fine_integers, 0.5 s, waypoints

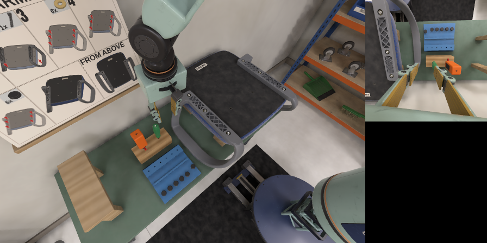R 373 -728 293, -2 -7 -100, 99 -17 -1, 58. Base. Camera 544 -409 841, -31 -39 -87, -78 63 -1
37317,-72846,29298,23649,19990,-946,5759,0,0,0

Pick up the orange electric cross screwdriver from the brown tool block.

50008,-76156,27256,21912,21585,-892,5758,6,-14,-1
